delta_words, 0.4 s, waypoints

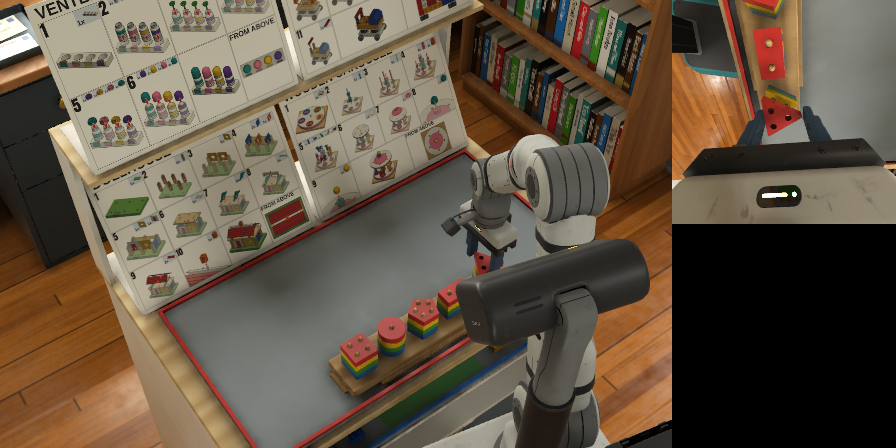R 241 1346 1130, 0 100 0, -57 0 82, 54. Base. Camera 2299, -2 74 68, 100 3 0

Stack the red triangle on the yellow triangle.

R right 1 down 21 near 1 tipaway 0 close 4
